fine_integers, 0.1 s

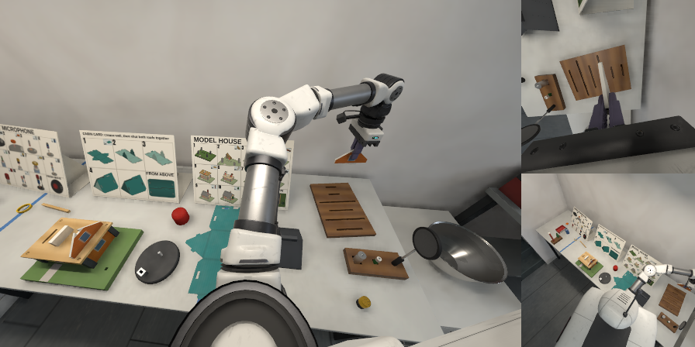R 663 -447 262, 0 0 -100, 99 -17 0, 6. Base. Camera 250 -17 651, 70 -15 -70, -21 -98 0
66279,-44727,26212,-23984,-20246,-24,566,0,0,0

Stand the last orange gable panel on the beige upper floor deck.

66291,-44733,26184,-23987,-20246,-27,0,3,258,0
